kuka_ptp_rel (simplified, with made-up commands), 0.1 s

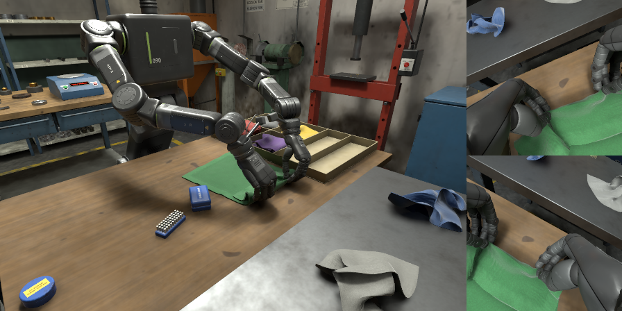R joints 56 10 -54 46 47 -56 34, 626 -66 838, -21 28 -94, 98 1 -21, 0, tips 16 43 123, 24 55 126, 4 55 125, -12 49 122, -28 51 109. L joints 62 11 -71 45 59 -50 40, 627 57 836, -20 -28 -94, -98 0 21, 0, tips 16 -45 122, 19 -59 125, 4 -57 125, -13 -53 122, -28 -54 109. Torso joints 370. Base. Camera 1051 -616 1272, -64 64 -42, 71 70 -2

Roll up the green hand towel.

R: PTP_REL {A1 0.86, A2 -1.40, A3 0.44, A4 -3.50, A5 0.75, A6 0.55, A7 -1.36}
R: SET_thumb({thumb_x -1.0, thumb_y -6.8, thumb_z 5.0})
R: SET_index({index_x 0.0, index_y 5.0, index_z 2.0})
R: SET_middle({middle_x -0.5, middle_y 2.1, middle_z 1.2})
R: SET_ring({ring_x 0.0, ring_y 1.5, ring_z 0.0})
R: SET_little({little_x -0.1, little_y 1.2, little_z 0.0})
L: PTP_REL {A1 0.40, A2 -1.58, A3 0.77, A4 -3.70, A5 1.39, A6 0.24, A7 -2.68}
L: SET_thumb({thumb_x -0.3, thumb_y 5.9, thumb_z 4.5})
L: SET_index({index_x 0.4, index_y -3.1, index_z 2.2})
L: SET_middle({middle_x 0.2, middle_y -2.1, middle_z 1.6})
L: SET_ring({ring_x 0.0, ring_y -1.1, ring_z 0.0})
L: SET_little({little_x -0.1, little_y -2.1, little_z 0.0})
